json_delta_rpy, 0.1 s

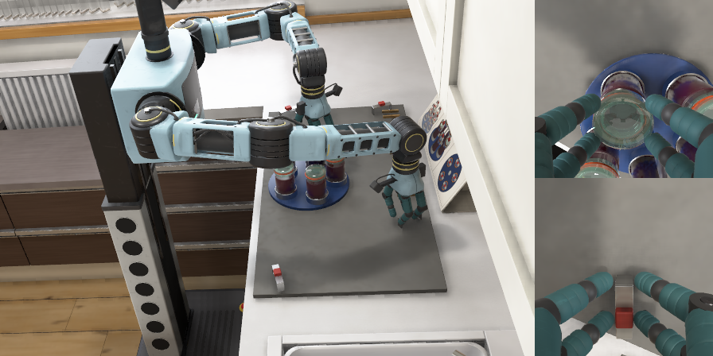R 625 -234 51, 0 0 -100, -50 87 0, 16, tips 19 -16 131, 19 16 131, -19 16 131, -19 -17 131. L 421 12 116, 0 0 -100, 61 -79 0, 34, tips 19 25 131, 19 -26 131, -19 -28 131, -19 27 131. Base. Camera 456 -1433 1064, -10 80 -59, 99 5 -9

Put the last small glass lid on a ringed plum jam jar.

{"right": {"grip": 0.06, "thumb": {"thumb_x": 0.0, "thumb_y": 1.2, "thumb_z": 0.0}, "index": {"index_x": 0.0, "index_y": -1.5, "index_z": 0.0}, "middle": {"middle_x": 0.0, "middle_y": -1.3, "middle_z": 0.0}, "ring": {"ring_x": 0.0, "ring_y": 1.3, "ring_z": 0.0}}, "left": {"grip": 0.38, "thumb": {"thumb_x": 0.0, "thumb_y": 2.6, "thumb_z": 0.1}, "index": {"index_x": 0.0, "index_y": -2.6, "index_z": 0.2}, "middle": {"middle_x": 0.0, "middle_y": -2.7, "middle_z": 0.2}, "ring": {"ring_x": 0.0, "ring_y": 2.6, "ring_z": 0.2}}}
